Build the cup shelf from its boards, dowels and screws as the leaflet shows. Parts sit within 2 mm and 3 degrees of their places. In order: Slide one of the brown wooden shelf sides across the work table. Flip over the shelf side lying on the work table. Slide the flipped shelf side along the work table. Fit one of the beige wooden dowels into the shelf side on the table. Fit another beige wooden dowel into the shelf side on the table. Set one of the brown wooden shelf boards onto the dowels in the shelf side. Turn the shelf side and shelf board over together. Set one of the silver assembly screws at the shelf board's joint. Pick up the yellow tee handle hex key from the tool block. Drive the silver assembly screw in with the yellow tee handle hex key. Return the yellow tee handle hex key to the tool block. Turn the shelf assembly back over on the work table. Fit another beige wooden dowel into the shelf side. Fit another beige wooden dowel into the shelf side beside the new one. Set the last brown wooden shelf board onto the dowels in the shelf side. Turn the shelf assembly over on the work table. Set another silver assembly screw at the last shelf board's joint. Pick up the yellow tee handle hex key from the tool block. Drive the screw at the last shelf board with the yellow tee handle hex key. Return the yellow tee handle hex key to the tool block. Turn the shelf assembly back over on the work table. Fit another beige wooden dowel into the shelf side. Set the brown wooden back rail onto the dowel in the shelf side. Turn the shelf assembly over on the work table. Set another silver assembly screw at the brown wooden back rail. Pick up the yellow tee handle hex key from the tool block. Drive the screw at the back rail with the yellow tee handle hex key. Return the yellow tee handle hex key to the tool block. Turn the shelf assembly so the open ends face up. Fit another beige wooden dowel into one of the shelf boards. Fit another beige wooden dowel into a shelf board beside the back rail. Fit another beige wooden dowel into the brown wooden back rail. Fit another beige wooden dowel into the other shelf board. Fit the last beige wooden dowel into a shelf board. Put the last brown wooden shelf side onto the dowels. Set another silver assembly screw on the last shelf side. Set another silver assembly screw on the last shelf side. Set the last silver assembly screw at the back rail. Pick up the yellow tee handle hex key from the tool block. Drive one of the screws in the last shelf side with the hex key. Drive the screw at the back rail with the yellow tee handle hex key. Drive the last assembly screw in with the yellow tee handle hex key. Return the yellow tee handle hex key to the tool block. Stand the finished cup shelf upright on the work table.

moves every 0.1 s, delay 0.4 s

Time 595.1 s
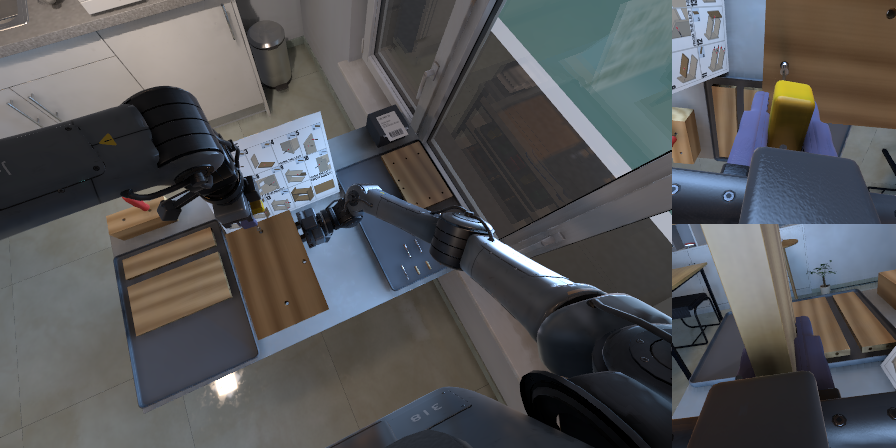C571 R463684300408499460460500592020e564627286 L461633300501600500528500404026e416532248

L502505499500554500500
L501505499500555499500
L501505499500555499500
L503505499500555500500e505497501
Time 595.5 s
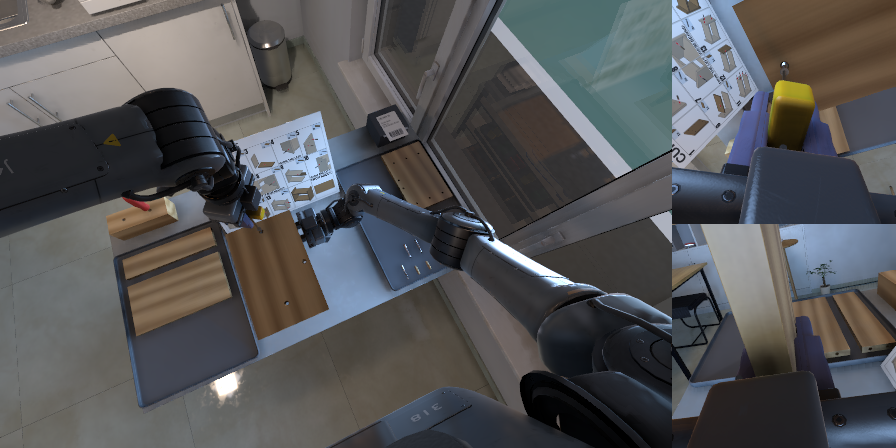C571 R463684300408499460460500592020e564627286 L461633300500600500473500404026e418529248

L503505499500555500500e501502502
L502505499500555499500e500502501
L502505499500555499500e498502500
L502505498500555499500
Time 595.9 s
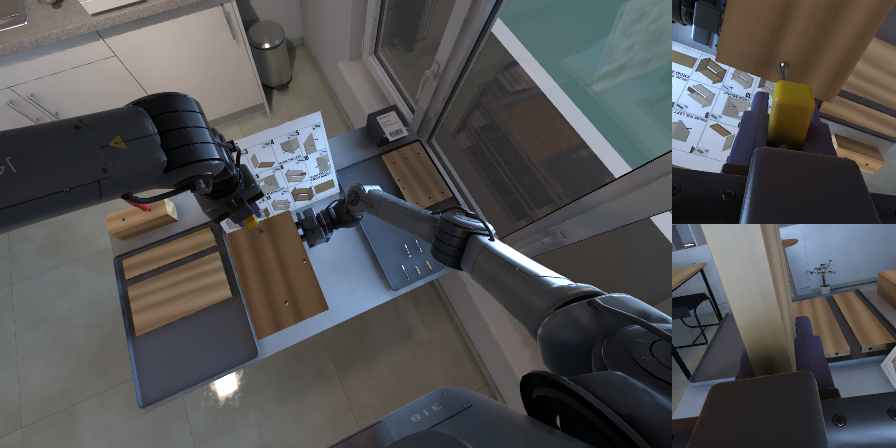C571 R463684300408499460460500592020e564627286 L461633300500600500412500452026e422523248

L502505498500555499500e499502501
L502505498500555499500e498504501
L502506497500555499500e496506501
L502506497500555499500
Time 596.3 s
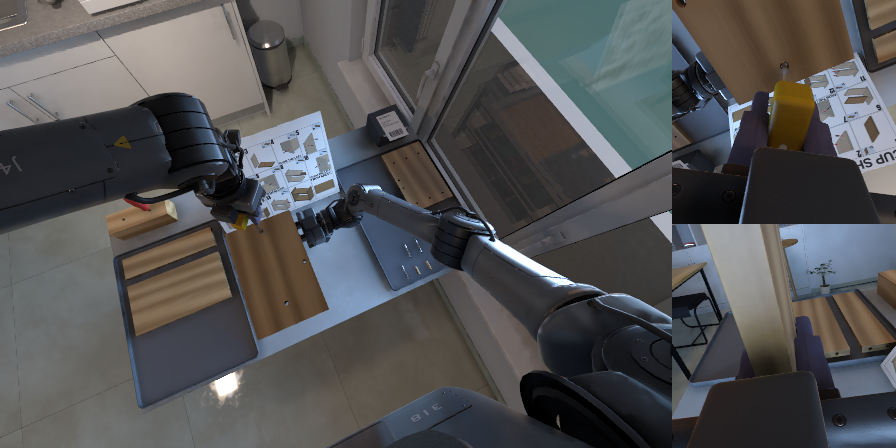C571 R463684300408499461460500592020e564627286 L461633300499600500405499530026e423523248

L501506498499556499500e499503501
L502506498499555500500e498505502
L501506497500551499500e496506502
L501506498499533499500
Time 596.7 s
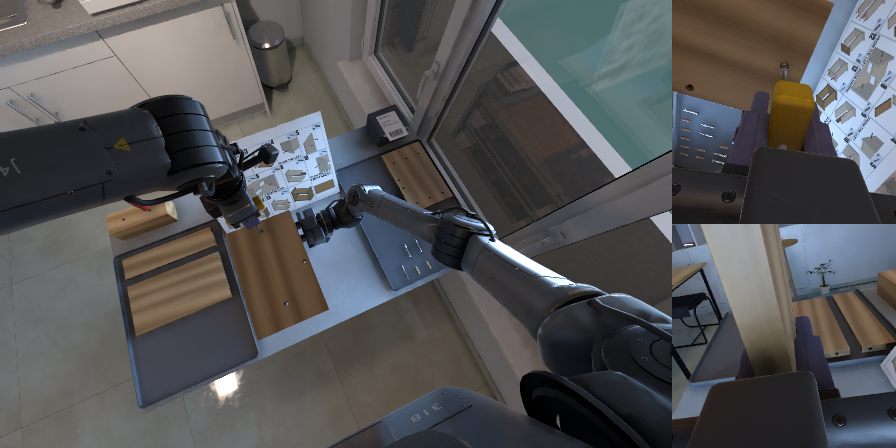C571 R463684300408499461461500592020e564627286 L461633299499600501456498590026e423523248

L501506499499513499500
hold
L501506497500503499500
hold
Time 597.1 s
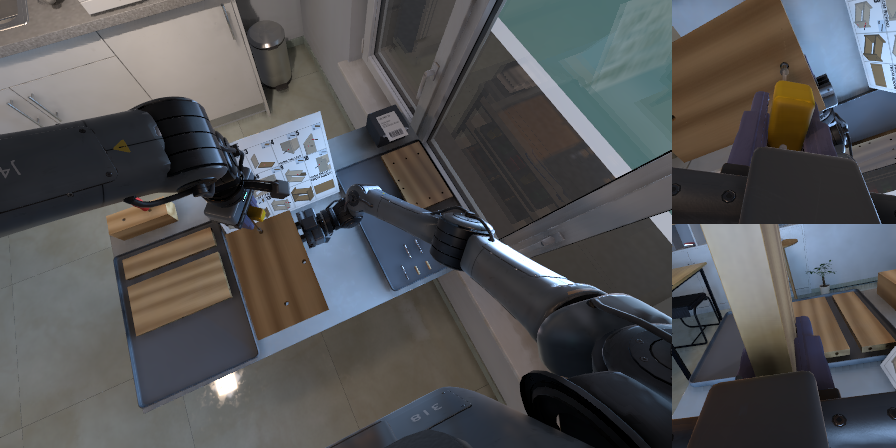C571 R463684300408499461461500592020e564627286 L461633299500600501527499596026e423523248

hold
L501503498499501499500
L501501498499500499500
L500498499
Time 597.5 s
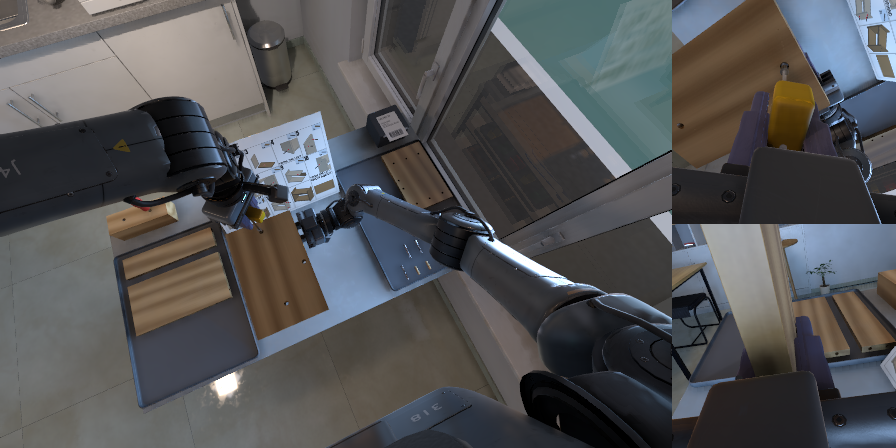C571 R463684300408499461461500592020e564627286 L461633299500600501531499595026e423523248

L501496499500497500500
L501496499500478500500
L500498500500458499500
L500500501500450499500
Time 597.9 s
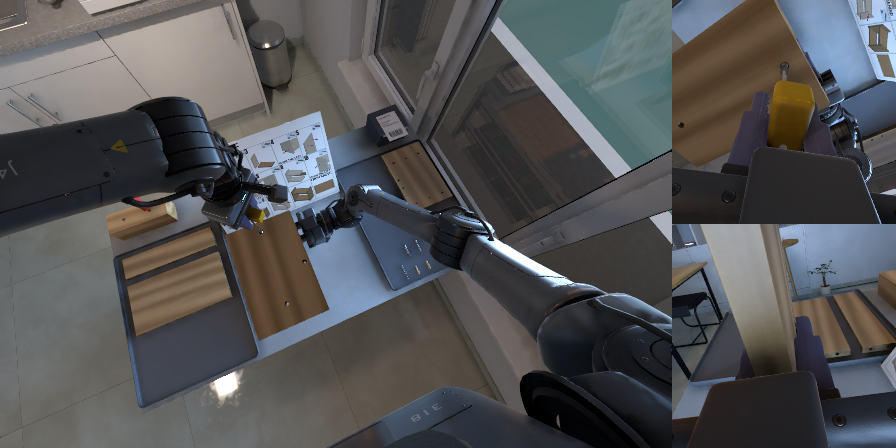C571 R463684300408499460460500592020e564627286 L461633299500600501531499595026e422523248

L500500502499449500500
L500500501499448500500
L500500501500448500500
L499500501500449500500
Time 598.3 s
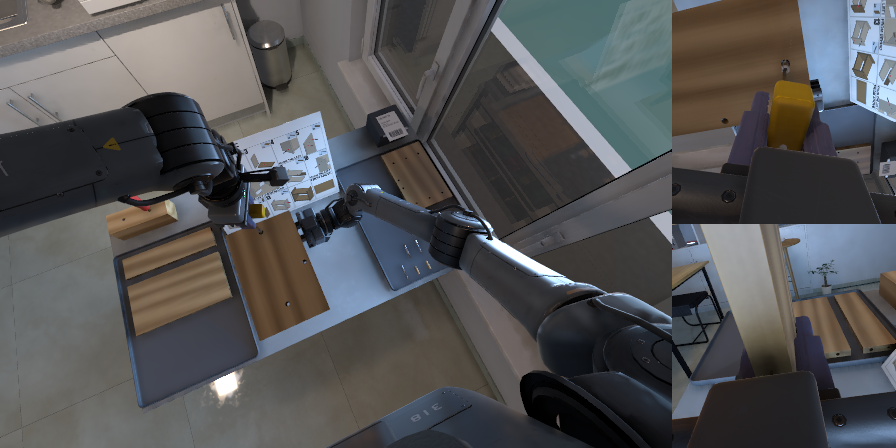C571 R463684300409499459459499591020e563627286 L462632299500600501488499599026e420525247

L499500500500448500500
L500500500500448500500e497510501
L500500501500448500500
L500500501500448500500
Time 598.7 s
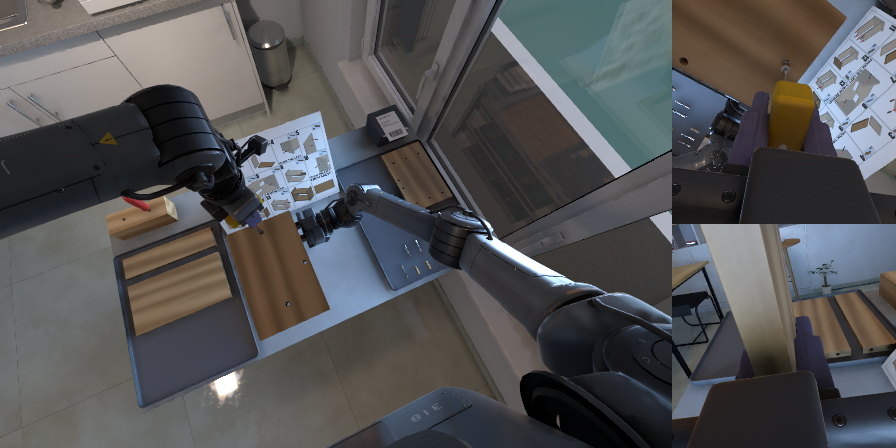C571 R463684300409499459459499591020e563627286 L462632299500600500420500560026e416531248

L499500500500449500500e499504501
L499500500500449500500e501498501
L500500500500448500500e500500501
Re502502500 L500501500500448500500e501499500
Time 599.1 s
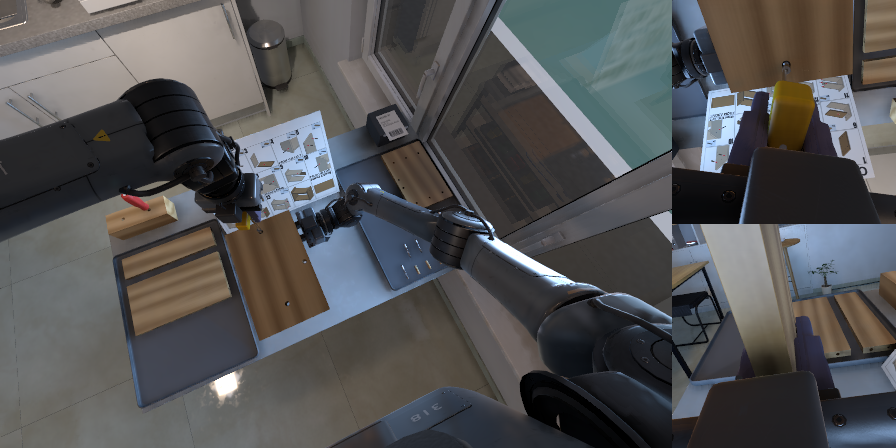C571 R463683300409499459459499591020e564627286 L462631299500600500401500484026e414536249

L500501501499448500500
L499499500500448499500e500498499
L499499500500448499500e499496498
L499499499500448500500e498502499
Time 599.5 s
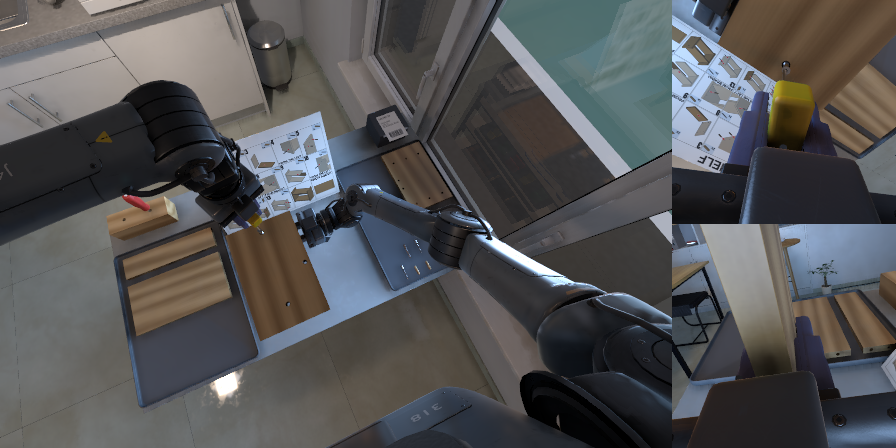C571 R463684300409499459459499591020e563627286 L461632299500600500442500418026e413538249

L501500499500448500500e500500500
L500500499500448500500
L500500500500448500500e500498500
L500501499500449500500e501498500
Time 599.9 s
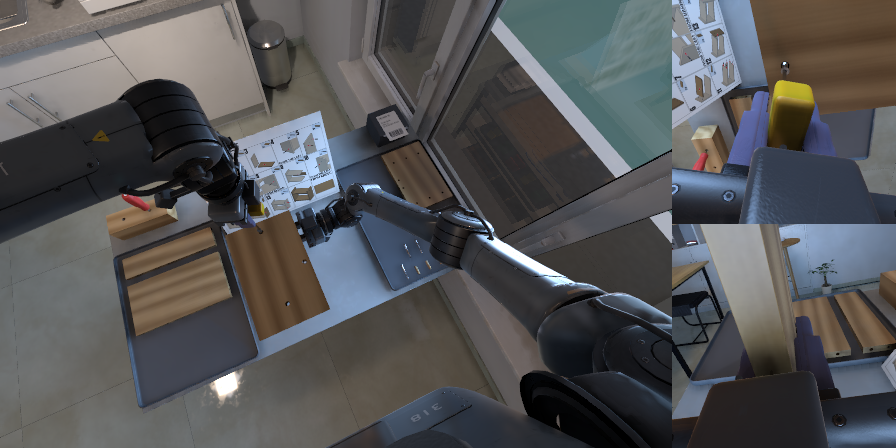C571 R463684300409499459459499591020e564627286 L461632299501600500519500402026e413537249

L500500499500449500500
L500500499500448499500e499501499
L500499500500451499500e501496499
L500499501500470500500
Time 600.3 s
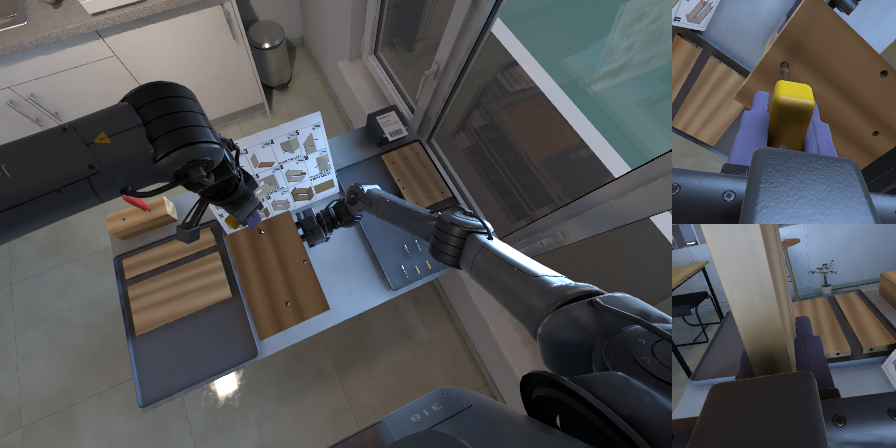C571 R463684300409499459459499591020e563627286 L461632299500600501583500445026e413538249

L500500500
L500500500500499500500
hold
L500500500500499500500
